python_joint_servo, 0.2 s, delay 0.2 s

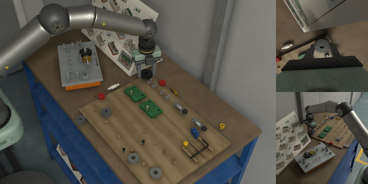R joints 19 49 6 68 -5 63 -83, 664 -182 47, 0 0 -100, 94 -34 0, 52. Torso joints 511. Base. Camera -37 -1047 1040, 43 56 -71, 80 -60 0
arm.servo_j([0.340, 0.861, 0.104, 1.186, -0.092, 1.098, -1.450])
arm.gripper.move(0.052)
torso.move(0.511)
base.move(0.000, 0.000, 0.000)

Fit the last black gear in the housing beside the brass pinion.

arm.servo_j([0.316, 0.700, 0.102, 1.282, -0.075, 1.161, -1.370])
arm.gripper.move(0.043)
